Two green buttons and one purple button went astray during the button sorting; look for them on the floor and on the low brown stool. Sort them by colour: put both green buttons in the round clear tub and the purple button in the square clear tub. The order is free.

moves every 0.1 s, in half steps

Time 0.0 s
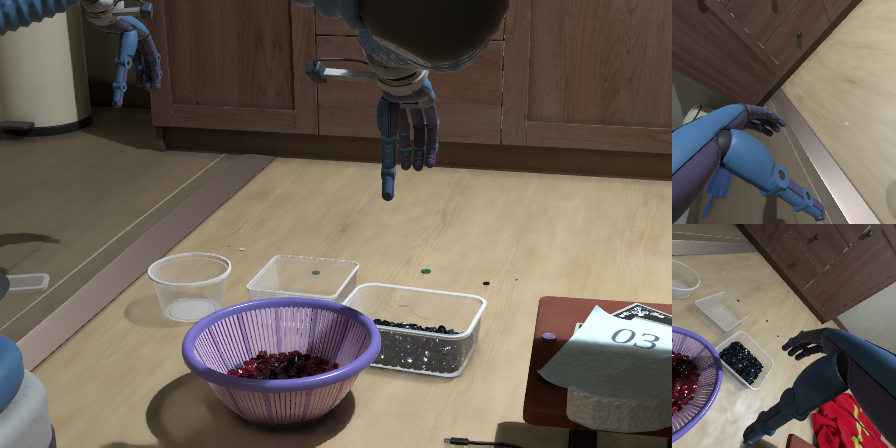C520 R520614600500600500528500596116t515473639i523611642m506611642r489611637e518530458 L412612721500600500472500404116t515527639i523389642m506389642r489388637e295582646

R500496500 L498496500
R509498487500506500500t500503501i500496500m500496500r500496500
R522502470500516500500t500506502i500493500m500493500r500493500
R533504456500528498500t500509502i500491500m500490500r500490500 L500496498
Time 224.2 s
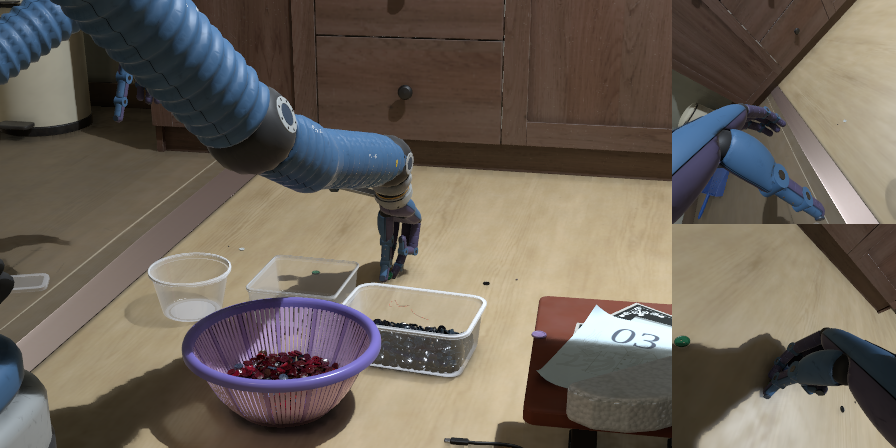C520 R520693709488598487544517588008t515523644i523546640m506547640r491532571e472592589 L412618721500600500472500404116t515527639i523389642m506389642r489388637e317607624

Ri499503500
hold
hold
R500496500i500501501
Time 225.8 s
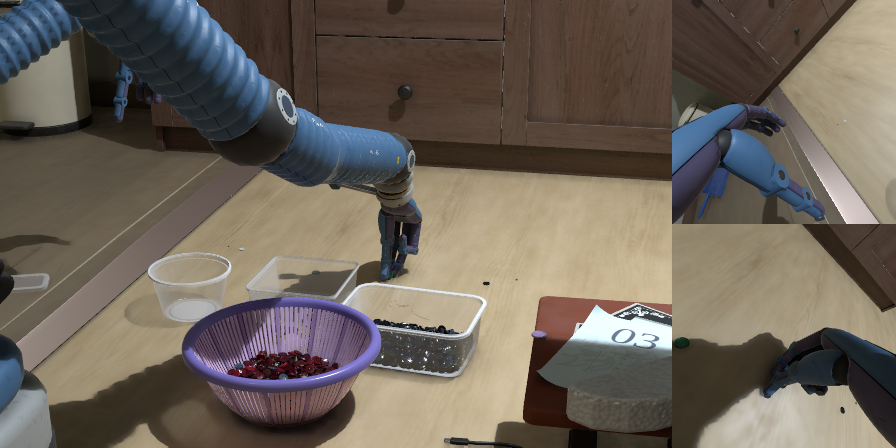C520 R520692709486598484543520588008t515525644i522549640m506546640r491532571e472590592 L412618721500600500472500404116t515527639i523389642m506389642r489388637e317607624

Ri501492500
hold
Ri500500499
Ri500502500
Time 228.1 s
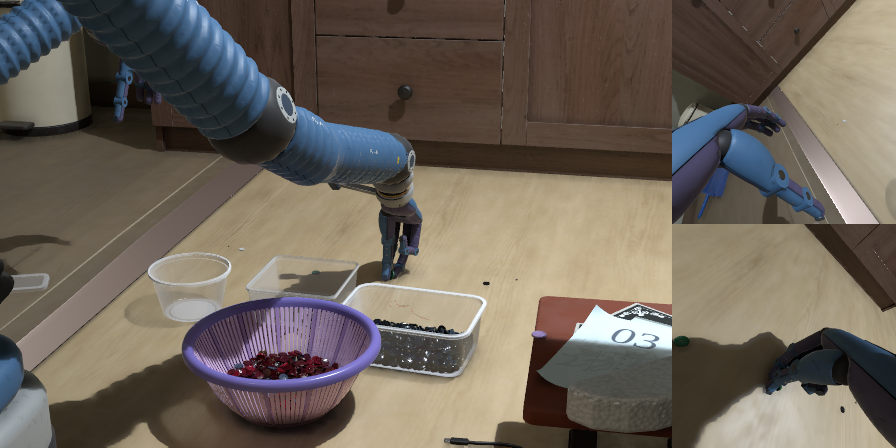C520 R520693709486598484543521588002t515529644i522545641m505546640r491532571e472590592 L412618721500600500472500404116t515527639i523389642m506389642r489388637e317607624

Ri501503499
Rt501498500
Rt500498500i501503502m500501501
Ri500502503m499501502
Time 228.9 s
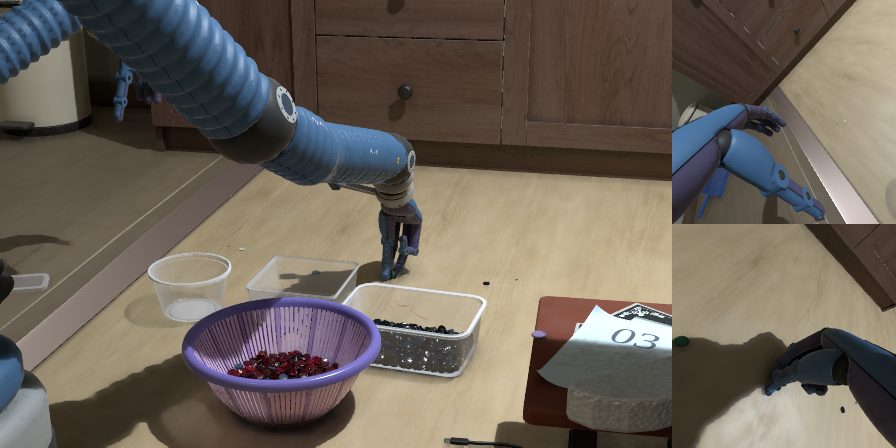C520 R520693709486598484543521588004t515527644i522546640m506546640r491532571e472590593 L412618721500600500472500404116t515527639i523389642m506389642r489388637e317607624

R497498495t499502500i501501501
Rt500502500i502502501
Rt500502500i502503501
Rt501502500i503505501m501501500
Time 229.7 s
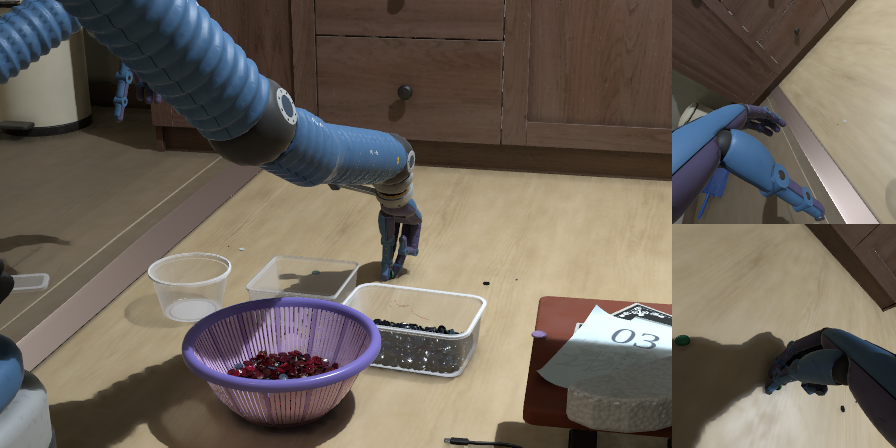C520 R520693708486598484543521588003t515529644i524548640m507546640r491532571e472590592 L412618721500600500472500404116t515527639i523389642m506389642r489388637e317607624

hold
R498496498
hold
hold
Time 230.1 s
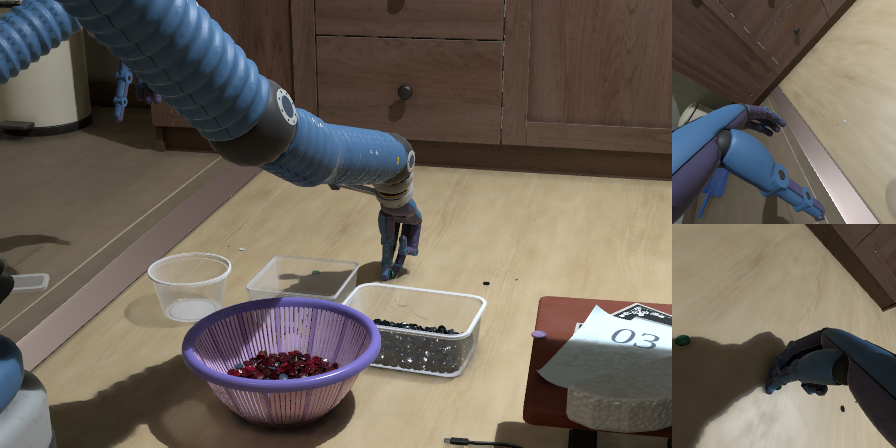C520 R520693708486598484543521588003t515529644i524548640m507547640r491532571e472590592 L412618721500600500472500404116t515527639i523389642m506389642r489388637e317607624

Rt500502500i498497501m498499500
Rt499504499i496495500
R500496498t499506499i496493500m498498499
Rt499507499
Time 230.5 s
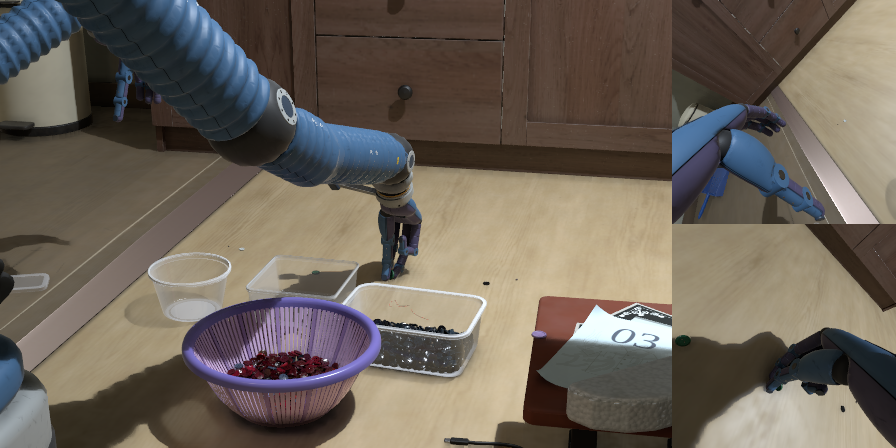C520 R520693709486598484543521588000t515532644i520544641m505546640r491532571e472590592 L412618721500600500472500404116t515527639i523389642m506389642r489388637e317607624

Rt500503500i501499500
Rt501500500i502501499m501498499
R498496498t501499500i502502499m502498499
hold
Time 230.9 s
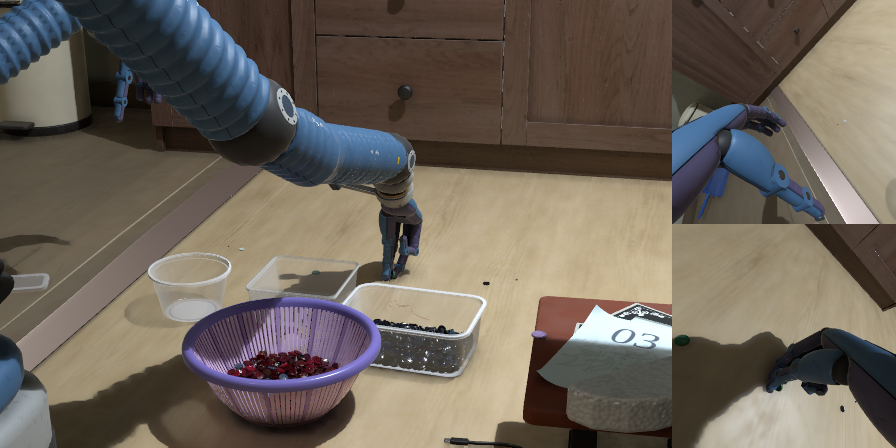C520 R520693708486598484543521588000t515531644i522545640m506546640r491532571e472590592 L412618721500600500472500404116t515527639i523389642m506389642r489388637e317607624

Rm502499499
Rt499500500
Rm500499498
Rt498500500m498498498
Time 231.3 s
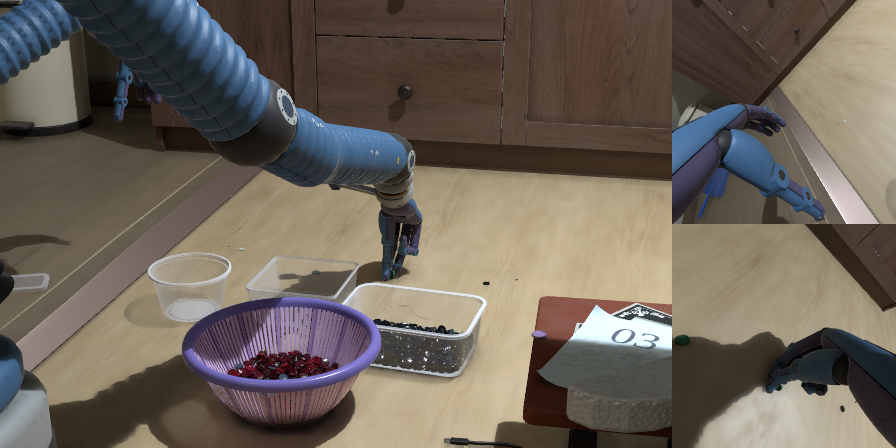C520 R520693708486598484543521588000t515531644i522546640m508547639r491532571e472590592 L412618721500600500472500404116t515527639i523389642m506389642r489388637e317607624

Ri500501500
Rm498498500
Rt499502500m498498501
R500490500
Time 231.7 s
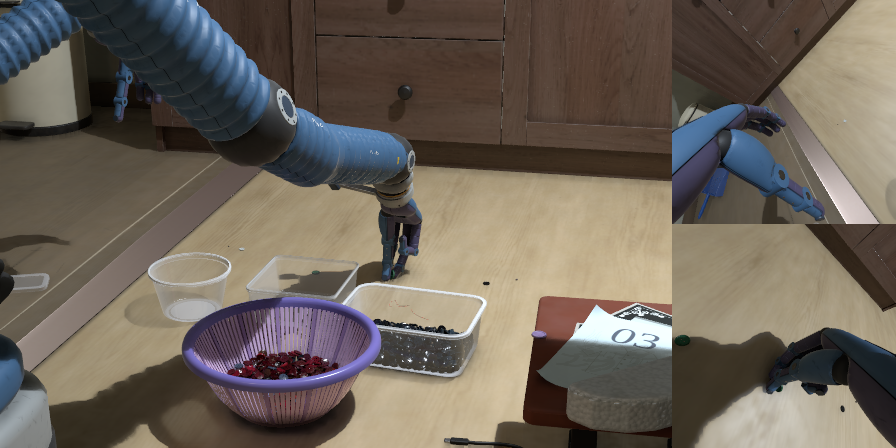C520 R520693708486598484543521588001t514530644i522546640m505546640r491532571e472590592 L412618721500600500472500404116t515527639i523389642m506389642r489388637e317607624

hold
hold
R498494500
hold
hold
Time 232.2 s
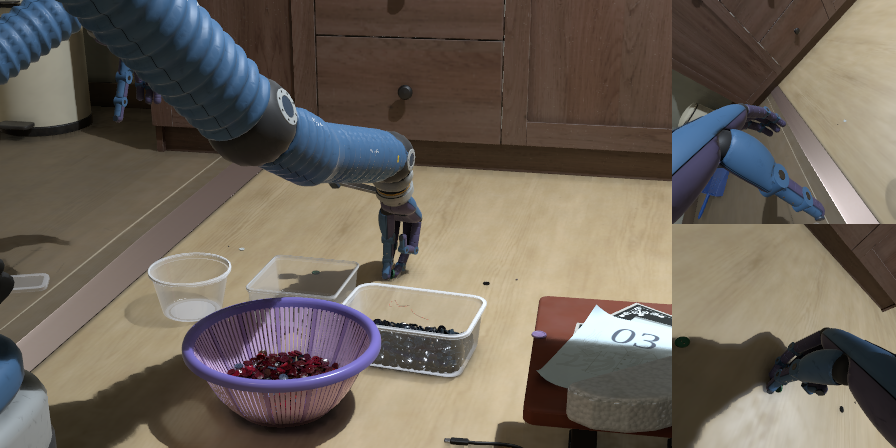C520 R520692709486598484543521588000t514531644i522547640m504546641r491532571e472590592 L412618721500600500472500404116t515527639i523389642m506389642r489388637e317607624

R500484498
R498472498
R498456498
R496442497
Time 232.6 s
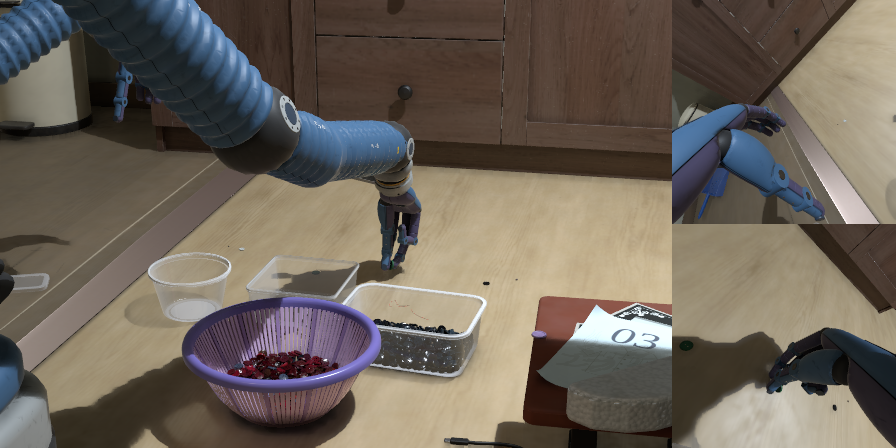C520 R520688709486598484543521588000t514531644i522547640m504546641r491532571e473592589 L412618721500600500472500404116t515527639i523389642m506389642r489388637e317607624

R489432496502498498500
R475432491505496495500
R462438486507492493500
R453446482508490491500
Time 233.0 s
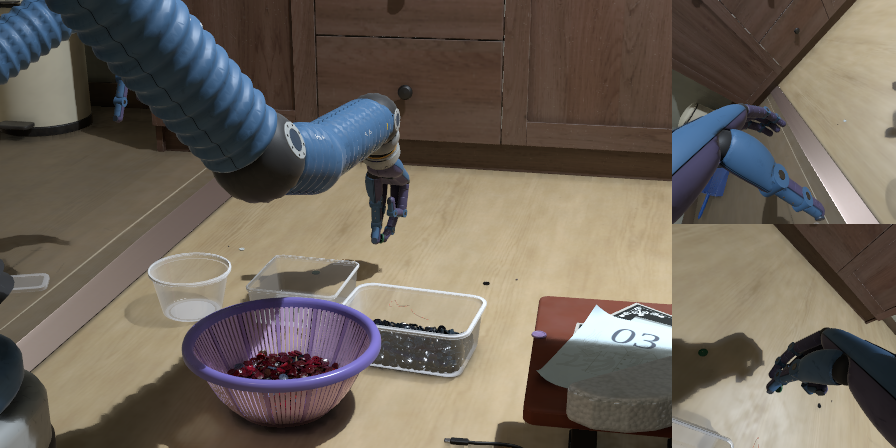C520 R514673707491599487540515590000t514531644i522547640m504546641r491532571e475597577 L412618721500600500472500404116t515527639i523389642m506389642r489388637e317607624

R447458479506490491500
R447468479505492493500
R456476483505494497500
R466482487502496498500
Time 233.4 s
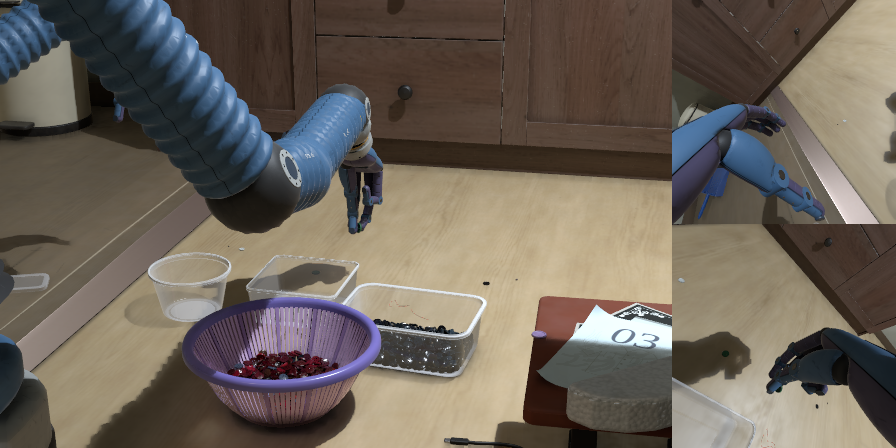C520 R505667703497600491536510593000t514531644i522547640m504546641r491532571e473603567 L412618721500600500472500404116t515527639i523389642m506389642r489388637e317607624

R481488492
R493494496
hold
hold
hold
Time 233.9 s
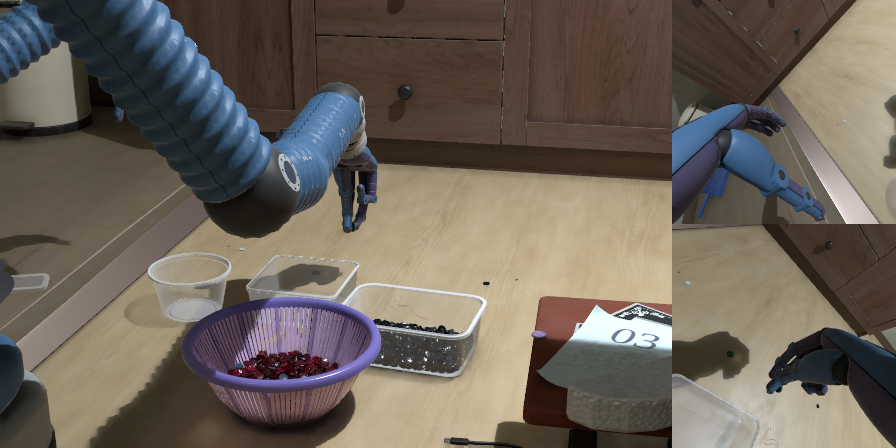C520 R503667702497600491536510593000t514531644i522547640m504546641r491532571e473604565 L412618721500600500472500404116t515527639i523389642m506389642r489388637e317607624

R481494492
R462492484
R442494476502498498500
R428496471
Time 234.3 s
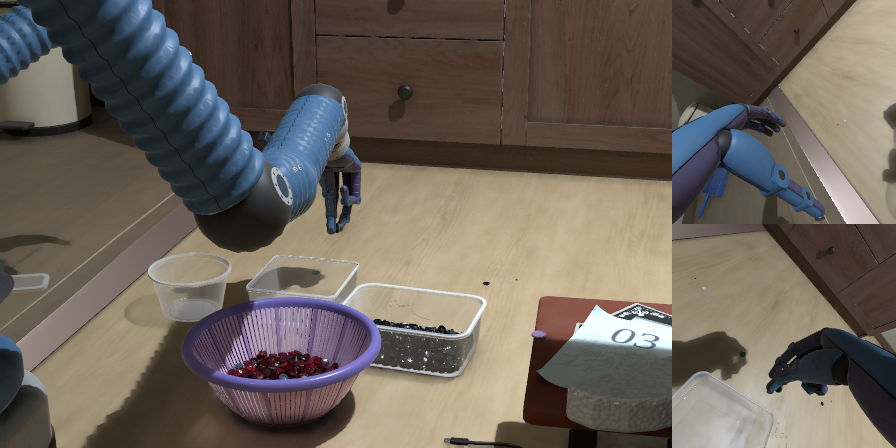C520 R496666700497600492536509593000t514531644i522547640m504546641r491532571e471607561 L412618721500600500472500404116t515527639i523389642m506389642r489388637e317607624

R415496467502496498500
R407492465502496498500
R407494463502494500500
R407494463502494500500e474522458
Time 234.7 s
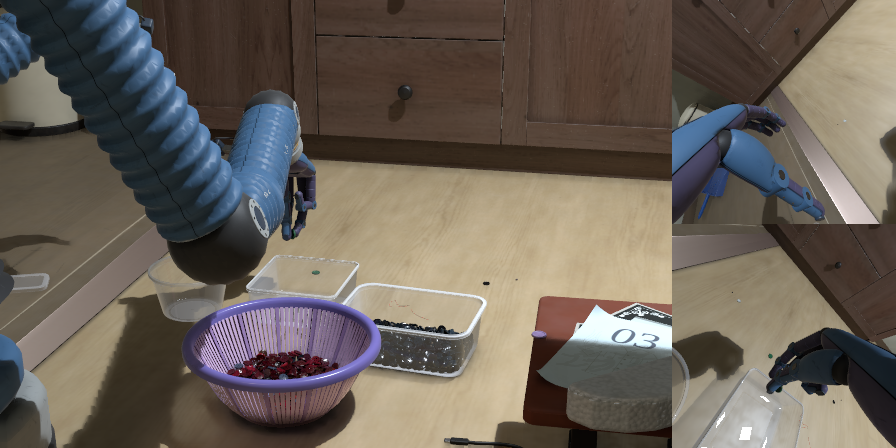C520 R475666692498600494532506594000t514531644i522547640m504546641r491532571e464613551 L412618721500600500472500404116t515527639i523389642m506389642r489388637e317607624

R408494461502494498500
R405492463502494498500
R407492463502496500500
R407492463502496500500
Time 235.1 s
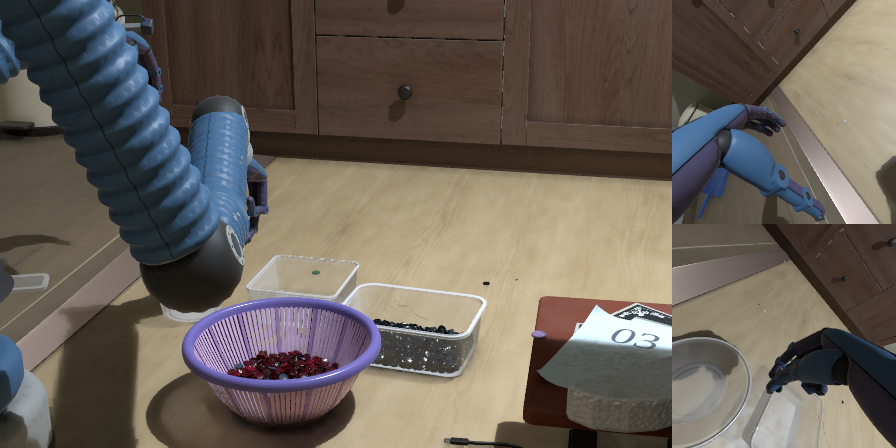C520 R458665685499600496529504596000t514531644i522547640m504546641r491532571e458618542 L412618721500600500472500404116t515527639i523389642m506389642r489388637e317607624

R409496464
R411500468
R422524472
R440552476
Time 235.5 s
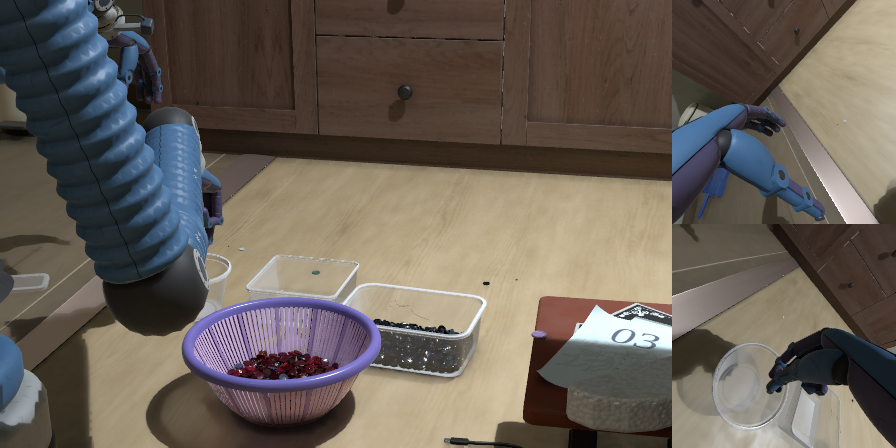C520 R438669677499600496528504596000t514531644i522547640m504546641r491532571e448622535 L412618721500600500472500404116t515527639i523389642m506389642r489388637e317607624

R466572485
R489578494
R498568498e494502501
R500556498
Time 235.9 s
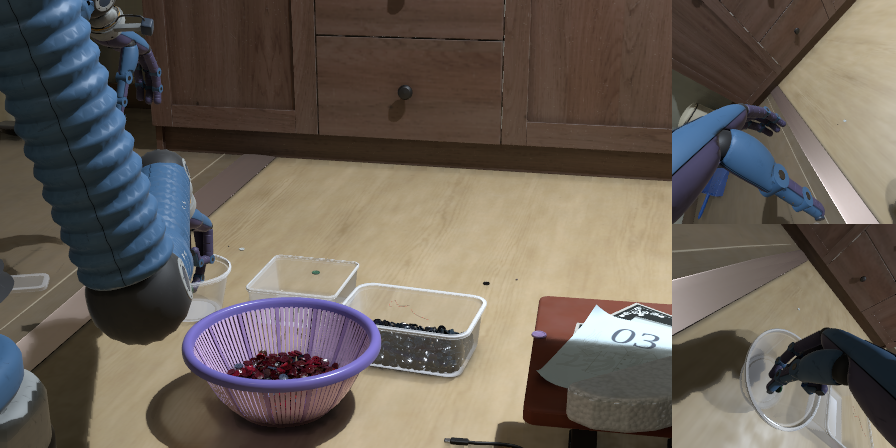C520 R435684676499600496528504596000t514531644i522547640m504546641r491532571e444623533 L412618721500600500472500404116t515527639i523389642m506389642r489388637e317607624

R502538500
R500526500
R500512500
hold
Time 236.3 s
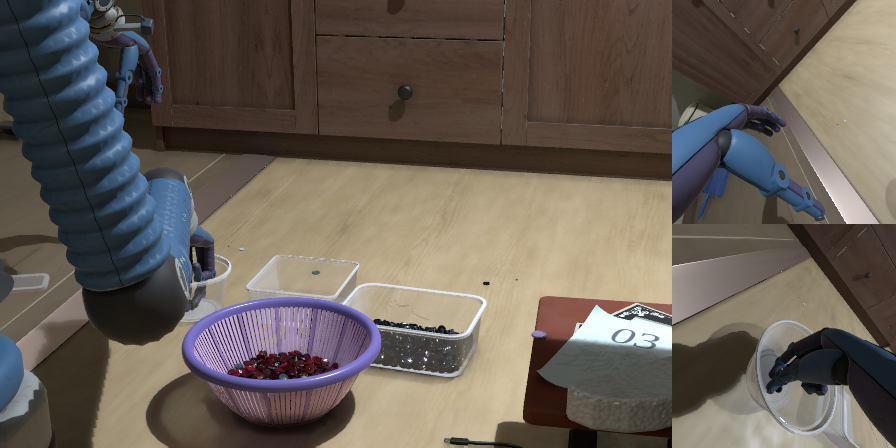C520 R435690676499600496528504596000t514531644i522547640m504546641r491532571e443623534 L412618721500600500472500404116t515527639i523389642m506389642r489388637e317607624

hold
hold
hold
R502498500
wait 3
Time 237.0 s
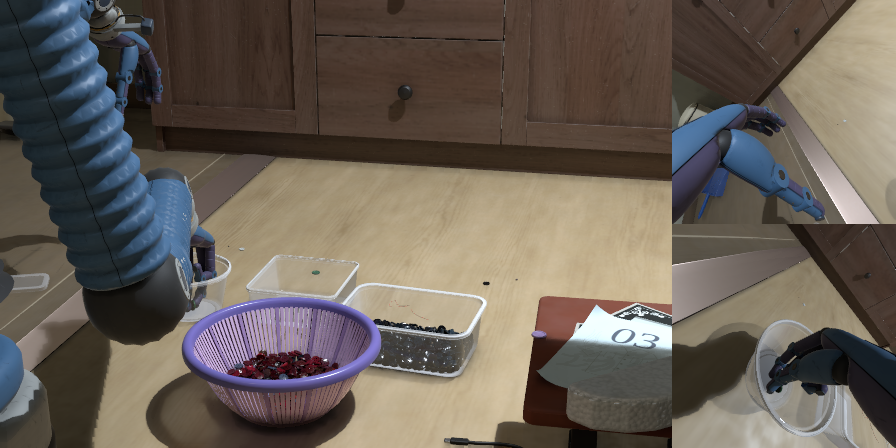C520 R435690676499600496528504596000t514531644i522547640m504546641r491532571e443623534 L412618721500600500472500404116t515527639i523389642m506389642r489388637e317607624

Rt503487501m502501499
Rt505479500m502502498
Rt504482500m502502499
Rt499499500m501500500
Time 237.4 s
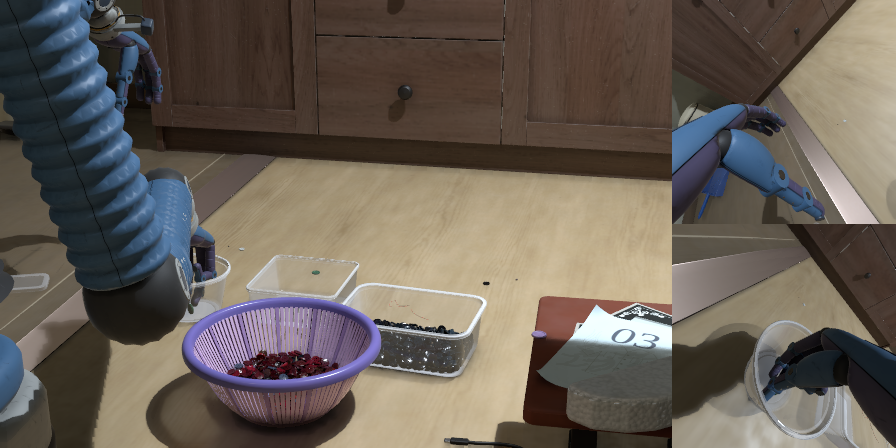C520 R435690676499600496528504596019t518513644i522547640m506547639r491532571e443623534 L412618721500600500472500404116t515527639i523389642m506389642r489388637e317607624

Rt497508500m500499501
hold
Rt499505500
hold
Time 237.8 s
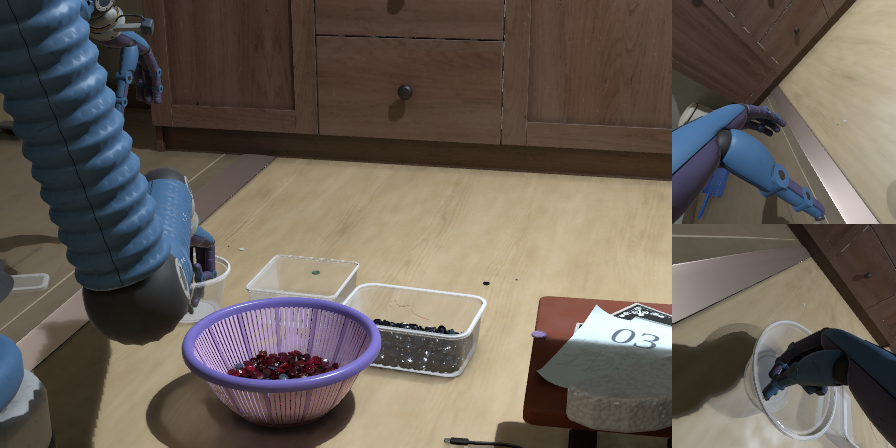C520 R435690676499600496528504596011t515521645i522547640m506546640r491532571e443623534 L412618721500600500472500404116t515527639i523389642m506389642r489388637e317607624

hold
hold
hold
hold
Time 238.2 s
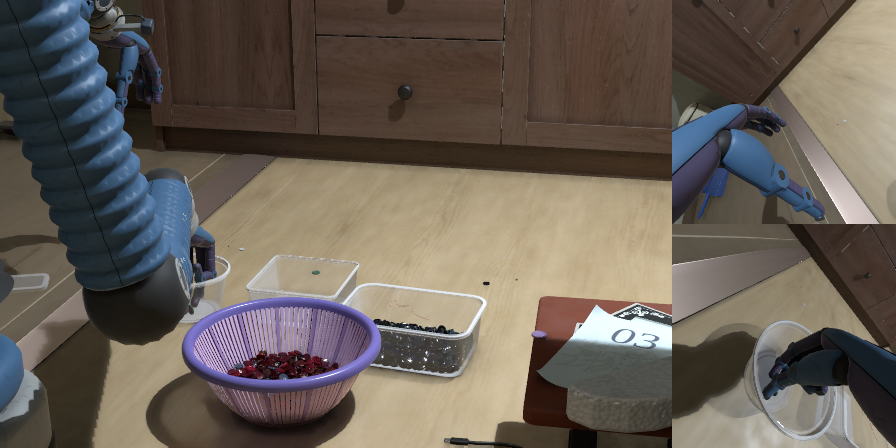C520 R435690676499600496528504596010t515522645i522547640m506546640r491532571e443623534 L412618721500600500472500404116t515527639i523389642m506389642r489388637e317607624

R500478500
R500456500
R500430502
R500416502
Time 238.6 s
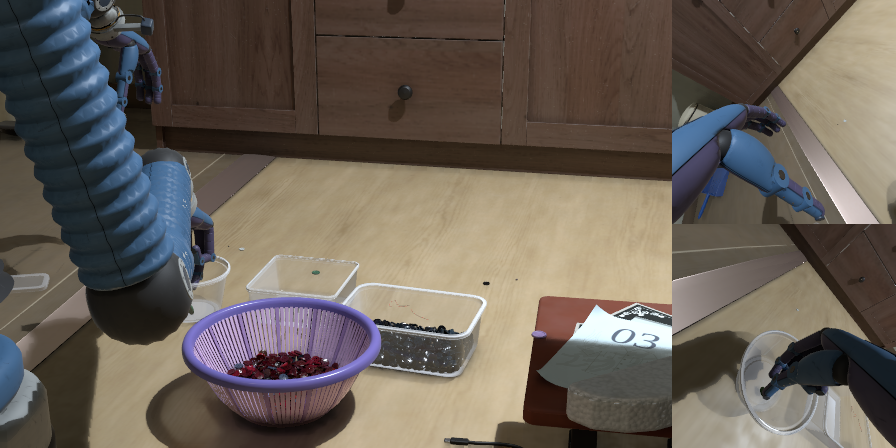C520 R435682676499600496528504596010t515522645i522547640m506546640r491532571e444623533 L412618721500600500472500404116t515527639i523389642m506389642r489388637e317607624

R507406507
R520410514e526490522
R542434533e535484540
R565464552498502502500
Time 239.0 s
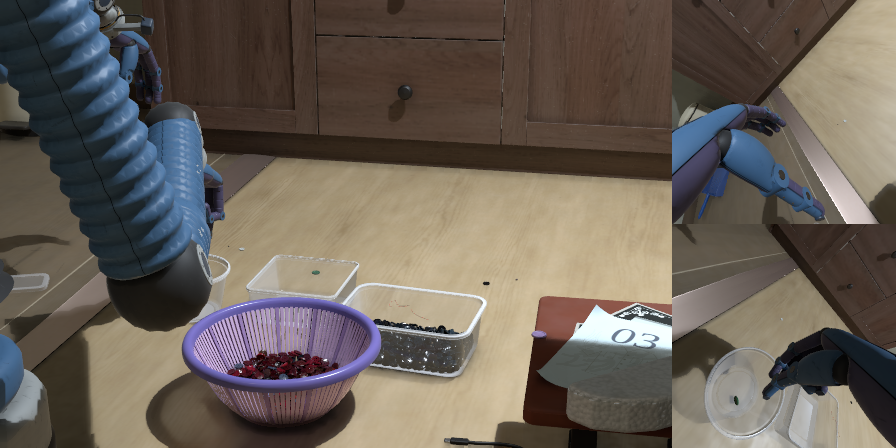C520 R442665681499600496528504596010t515522645i522547640m506546640r491532571e449621537 L412618721500600500472500404116t515527639i523389642m506389642r489388637e317606624

R577486562495504503500
R581496565495508503500
R581498565495510505500
R581498565493510507500
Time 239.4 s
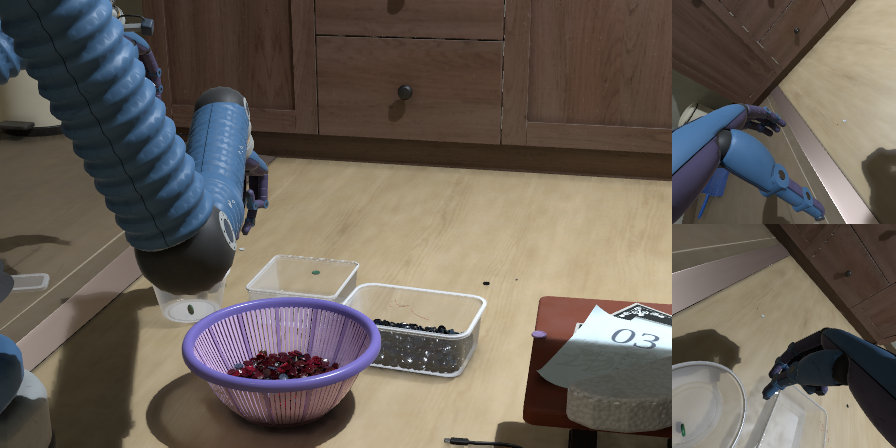C520 R457665693496600492533509594010t515522645i522547640m506546640r491532571e454617552 L412618721500600500472500404116t515527639i523389642m506389642r489388637e317607624

R581496565493510507500
R581496565493512505500
R581498565493512505500
R579500563493510505500
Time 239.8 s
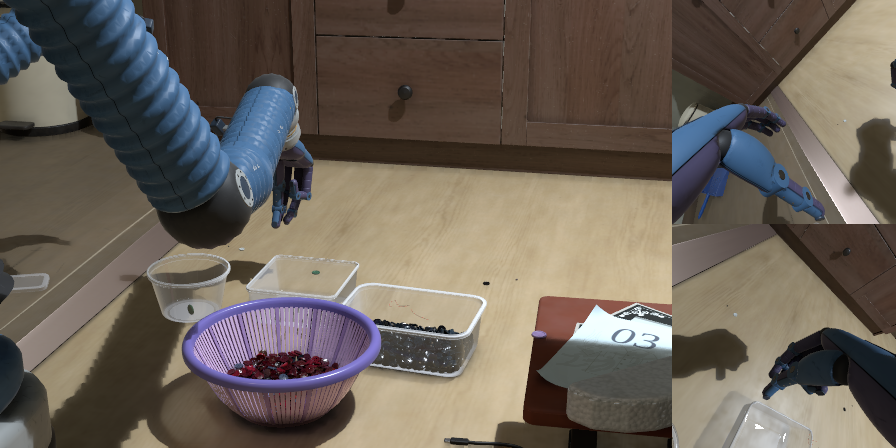C520 R474665707490599487539516590010t515522645i522547640m506546640r491532571e459609570 L412618721500600500472500404116t515527639i523389642m506389642r489388637e317606624

R576514558495508503500
R569534553496506501500
R548560536498504502500
R525574519
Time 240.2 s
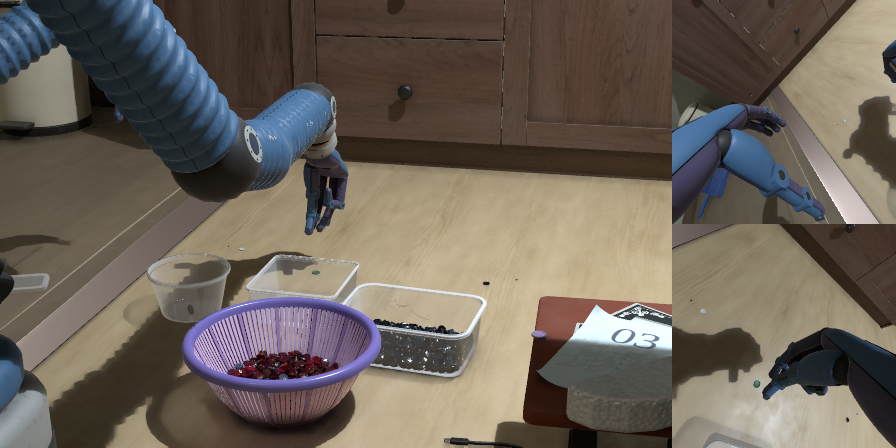C520 R488675718486597483543522588010t515522645i522547640m506546640r491532571e461600586 L412618721500600500472500404116t515527639i523389642m506389642r489388637e317606624

R509576506
R502564500
R498546500
R496530497
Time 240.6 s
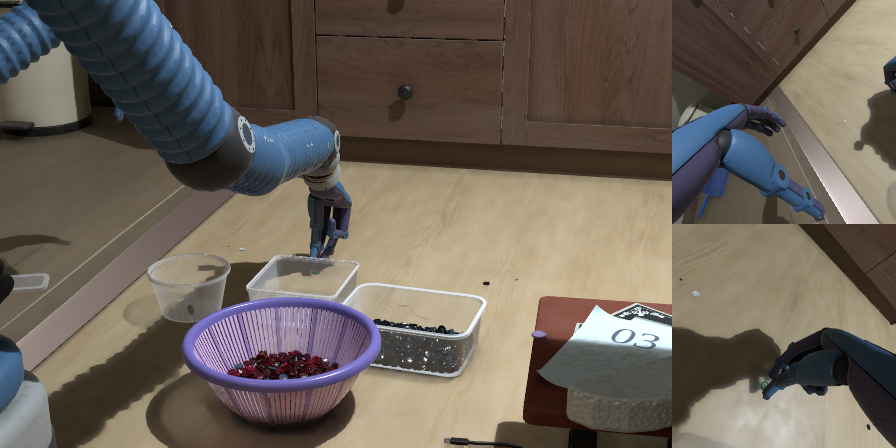C520 R489688718486598483543521588010t515522645i522547640m506546640r491532571e458598591 L412618721500600500472500404116t515527639i523389642m506389642r489388637e317607624

R498514498
hold
hold
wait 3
R498494498
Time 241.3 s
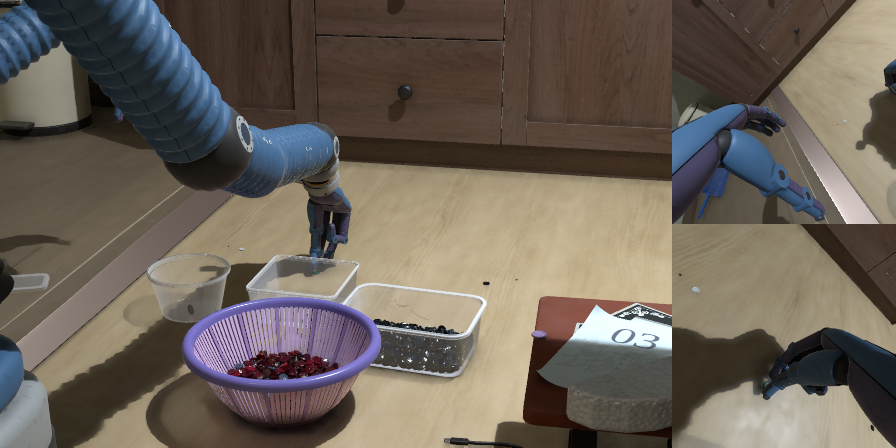C520 R489690718486598484543521588010t515522645i522547640m506546640r491532571e458598592 L412618721500600500472500404116t515527639i523389642m506389642r489388637e317606624

hold
hold
hold
Rt500505500
hold
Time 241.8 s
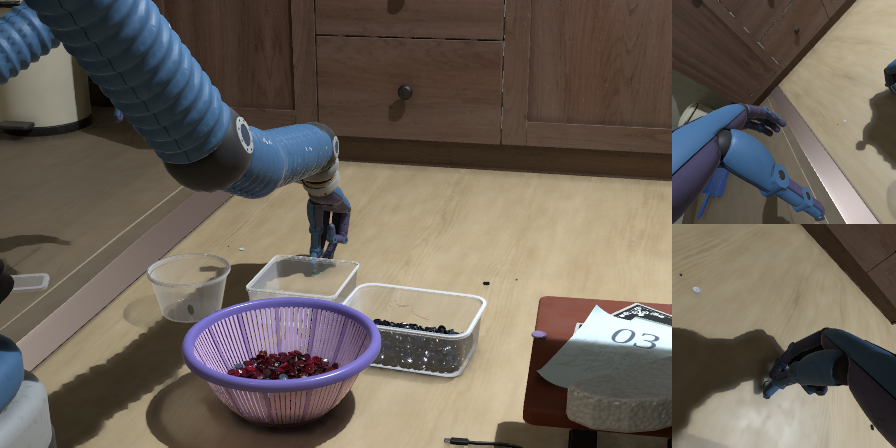C520 R489690718486598484543521588009t515523645i522547640m506546640r491532571e458598591 L412618721500600500472500404116t515527639i523389642m506389642r489388637e317606624

hold
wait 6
Rt500501499
hold
Rt500501500
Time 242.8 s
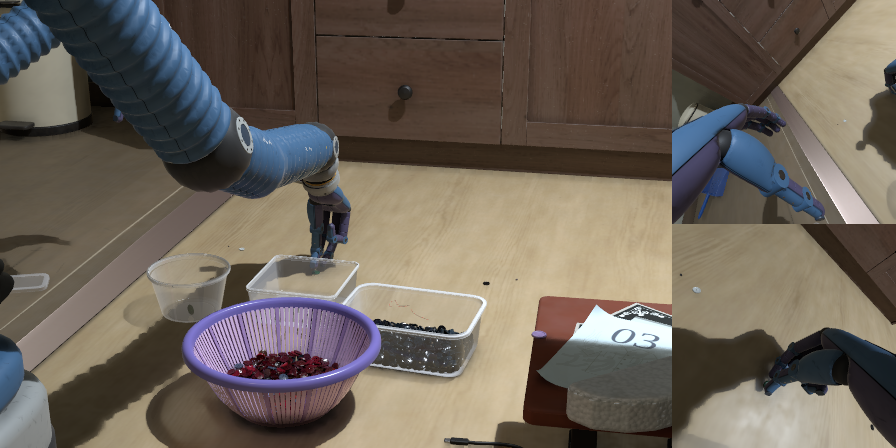C520 R489690718486598484543521588003t515528644i522547640m506546640r491532571e458598591 L412618721500600500472500404116t515527639i523389642m506389642r489388637e317606624

hold
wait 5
R500500500
R502504500499502504500
R502504500
